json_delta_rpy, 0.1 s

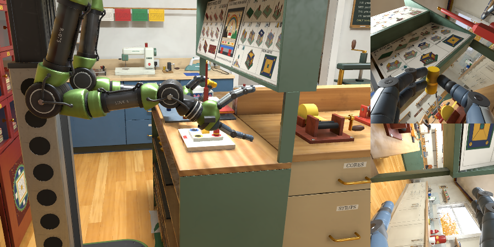R 506 -296 1026, 98 -17 5, -5 1 100, 126, tips 0 -75 146, 12 74 147, -12 74 147. L 474 64 1048, 66 -54 52, 3 -68 -74, 14, tips 0 16 145, 12 -15 147, -12 -15 146. Base. Camera 158 -1148 1277, 18 94 -30, 98 -18 1

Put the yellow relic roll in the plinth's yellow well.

{"left": {"position": {"x": -9.6, "y": -9.7, "z": -3.2}, "rotation": {"roll": -3.5, "pitch": 4.8, "yaw": -0.5}, "grip": 0.00}}
